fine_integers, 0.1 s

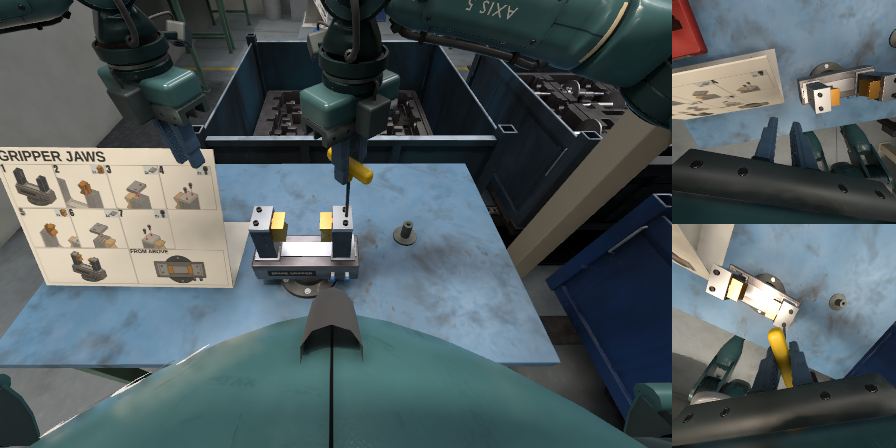R 408 -22 315, 0 0 -100, 64 -76 0, 16. L 444 216 315, 0 0 -100, -42 -91 0, 18. Base. Head -1 51. Camera 106 -1 565, 63 -1 -77, -1 -100 0
40784,-2201,31550,29494,10770,-17,1635,44390,21589,31512,30669,-6717,-19,1827,0,0,0,-113,8844

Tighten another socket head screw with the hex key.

40798,-2193,31396,29500,10740,-13,0,44386,21589,31500,30669,-6720,-21,1827,-4,3,1,-113,8834
